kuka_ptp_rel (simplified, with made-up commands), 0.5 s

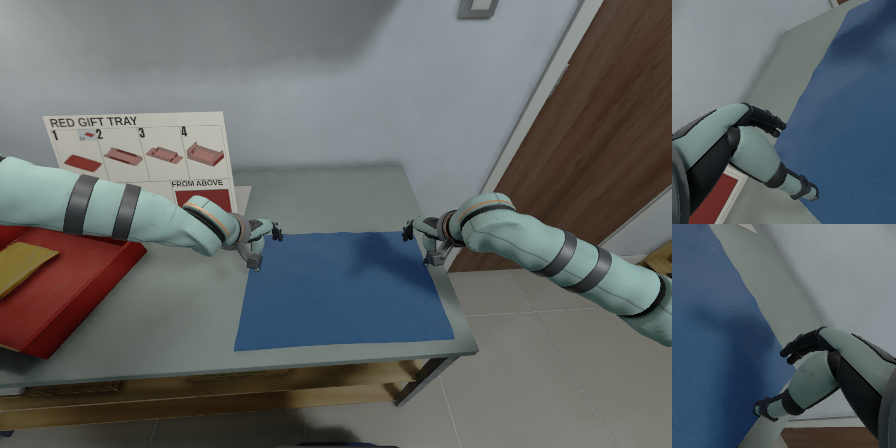R joints 52 59 -42 116 72 -82 64, 527 -179 860, 0 0 -100, 93 37 0, 61, tips 13 2 104, 18 77 105, 3 76 105. L joints 110 64 -116 118 56 -44 96, 521 149 860, 0 -1 -100, -94 35 0, 75, tips 13 4 105, 18 -83 105, 3 -82 106. Torso joints 195. Base. Head 0 36. Camera 180 -2 1314, 68 0 -73, 0 -100 0

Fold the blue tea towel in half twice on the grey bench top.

R: PTP_REL {A1 0.07, A2 -0.05, A3 0.00, A4 -0.24, A5 0.13, A6 0.07, A7 -0.18}
R: GRIP(61.2)
L: PTP_REL {A1 -0.02, A2 -0.25, A3 -0.04, A4 -0.35, A5 0.18, A6 0.18, A7 -0.20}
L: GRIP(74.8)
SET_base({forward -18.6, left 34.9, turn_left -14.27})
